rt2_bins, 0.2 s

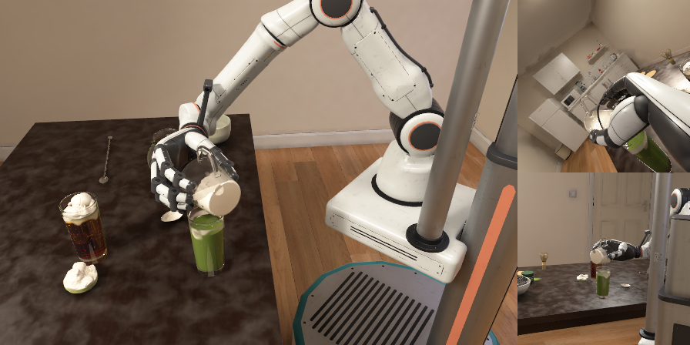R 254 496 231, -97 21 -9, 20 97 13, 71, tips 22 18 177, 31 110 178, 5 113 178, -18 106 172, -39 107 155. Camera -242 927 671, 55 -64 -54, -76 -65 -1

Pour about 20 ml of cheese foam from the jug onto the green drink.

0 128 128 128 128 128 128 149 128 128 128 128 128 128 128 128 128 128 128 128 128 128 128
